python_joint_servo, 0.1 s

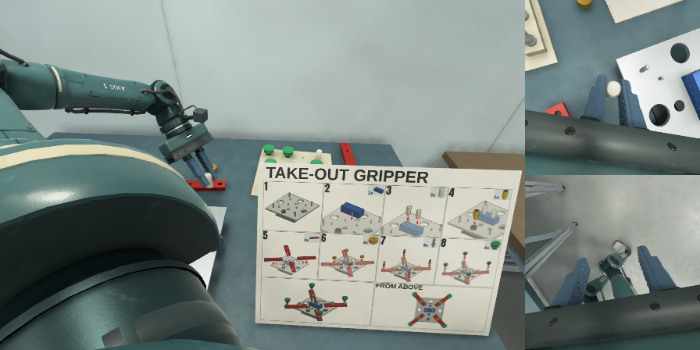R joints 98 97 -94 124 -89 93 -110, 310 -421 167, 0 0 -100, -68 -73 0, 60. L joints 49 107 -75 91 -41 72 -108, 286 508 120, 13 -57 -81, -98 -22 -1, 16. Torso joints 406. Base. Head 50 40. Camera 84 65 524, 49 59 -64, 76 -64 0
right.servo_j([1.707, 1.690, -1.646, 2.163, -1.554, 1.627, -1.922])
right.gripper.move(0.060)
left.servo_j([0.855, 1.859, -1.312, 1.595, -0.709, 1.253, -1.886])
left.gripper.move(0.016)
torso.move(0.406)
base.move(0.000, 0.000, 0.000)
head.move(0.871, 0.699)

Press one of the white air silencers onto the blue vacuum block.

right.servo_j([1.706, 1.691, -1.647, 2.163, -1.555, 1.627, -1.922])
left.servo_j([0.851, 1.988, -1.363, 1.729, -0.726, 1.334, -2.092])
left.gripper.move(0.000)
